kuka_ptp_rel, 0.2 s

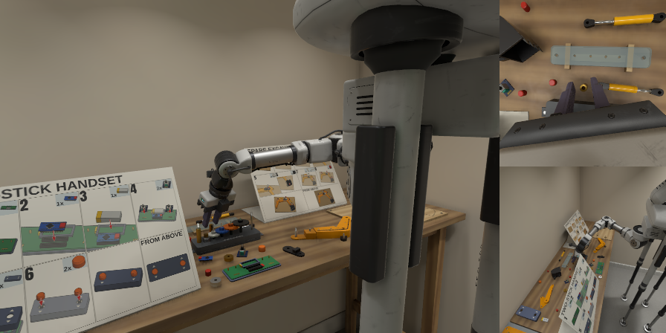R joints 42 94 -94 118 -112 73 66, 749 151 52, 44 12 -89, 26 -97 0, 30. Torso joints 618. Base. Camera -88 438 379, 87 -46 -17, -47 -88 -3

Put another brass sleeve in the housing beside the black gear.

PTP_REL {A1 -0.04, A2 -0.17, A3 -0.26, A4 -0.02, A5 -0.27, A6 -0.12, A7 0.08}
